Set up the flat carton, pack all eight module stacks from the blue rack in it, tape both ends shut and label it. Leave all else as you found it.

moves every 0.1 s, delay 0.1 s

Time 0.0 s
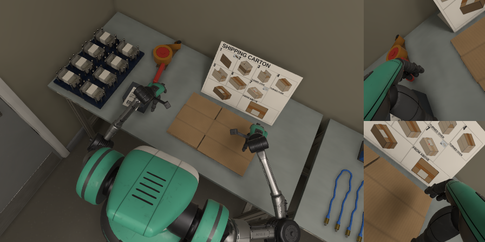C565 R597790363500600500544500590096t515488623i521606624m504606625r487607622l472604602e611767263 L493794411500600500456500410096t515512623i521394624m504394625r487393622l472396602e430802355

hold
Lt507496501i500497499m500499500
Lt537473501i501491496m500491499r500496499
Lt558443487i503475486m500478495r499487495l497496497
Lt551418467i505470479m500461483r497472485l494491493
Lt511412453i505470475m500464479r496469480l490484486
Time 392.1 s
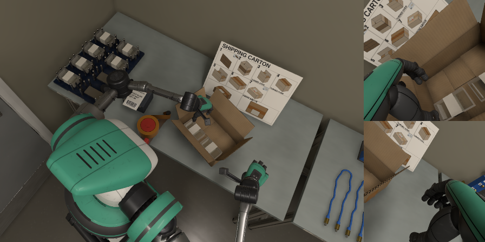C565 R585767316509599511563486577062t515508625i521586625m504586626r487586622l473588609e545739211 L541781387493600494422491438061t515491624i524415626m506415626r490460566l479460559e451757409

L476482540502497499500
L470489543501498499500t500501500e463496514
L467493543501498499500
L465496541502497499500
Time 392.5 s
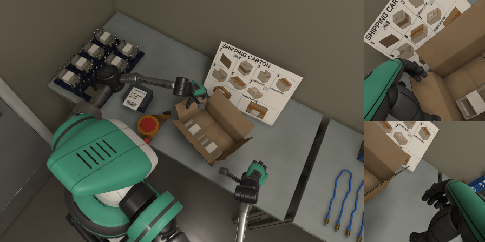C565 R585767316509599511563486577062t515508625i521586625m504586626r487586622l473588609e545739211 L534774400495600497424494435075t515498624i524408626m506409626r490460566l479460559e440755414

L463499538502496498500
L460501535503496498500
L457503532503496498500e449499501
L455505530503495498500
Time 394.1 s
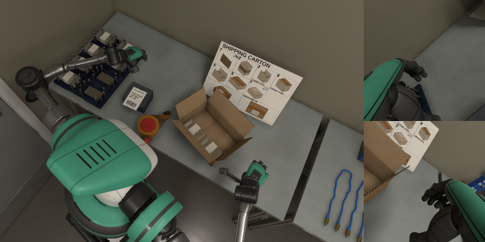C565 R585767316509599511563486577062t515508625i521586625m504586626r487586622l473588609e545739211 L467784455506599510441512420075t515498624i524408626m506408626r490460566l479460559e368742398

L461515528502497498500
L461516528502496498500
L461518528502496499500
L464522526503496498500
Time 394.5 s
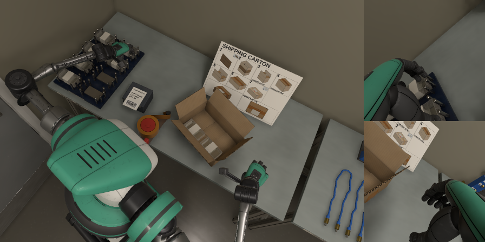C565 R584767316509599511563486577062t515508625i521586625m504586626r487586622l473588609e545739211 L448791468508599514446516418075t515498624i524408626m506408626r490460566l479460559e363737391

L469525523503495498500
L477526516503496498500
L487524508
L494523503501499500500
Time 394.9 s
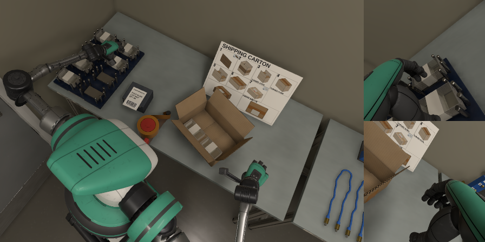C565 R584767316509599511563486577062t515508625i521586625m504586626r487586622l473588609e545739211 L436801478510598518451520415075t515498624i524408626m506408626r490460566l479460559e362736390

L498523502
L499521501
L500516500
L500510500
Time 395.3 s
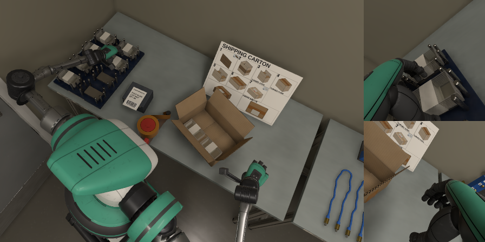C565 R585767316509599511563486577062t515508625i521586625m504586626r487586622l473588609e545739211 L434810479510598518452521415075t515498624i524408626m506408626r490460566l479460559e363738391

hold
hold
hold
Lt500495500i500504500m500505500
hold
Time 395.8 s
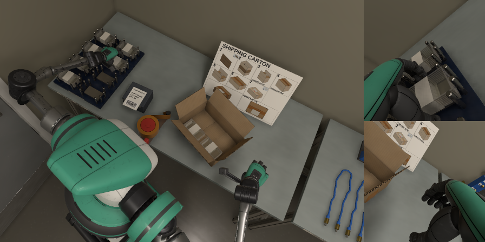C565 R585767316509599511563486577062t515508625i521586625m504586626r487586622l473588609e545739211 L434813479510598518452521415075t515498624i524408626m506408626r490460566l479460559e363739392

hold
Lt500496500i500504500m500505500
Lt500496500i500504500m500505500
Lt500496500i500504500m500505500
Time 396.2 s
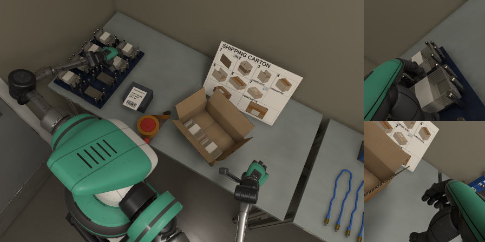C565 R585767316509599511563486577062t515508625i521586625m504586626r487586622l473588609e545739211 L434813479510598518452521415065t515493624i524413626m506414626r490460566l479460559e363739392

Lt500496500i500504500m500506500
Lt500496500i500504500m500506500
Lt500496500i500505500m500506500
Lt500501500i500505500m500500499
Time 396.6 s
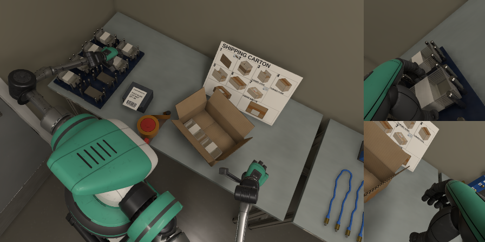C565 R585767316509599511563486577062t515508625i521586625m504586626r487586622l473588609e545739211 L434813479510598518452521415055t515489624i523418626m506420626r490460566l479460559e363739392

Li500505500
Lt500497500i500501500m500503499
Lt501488499i500503499m500507499r500500498l500500499
Lt501482498i499506499m500510498r500500497l500500497
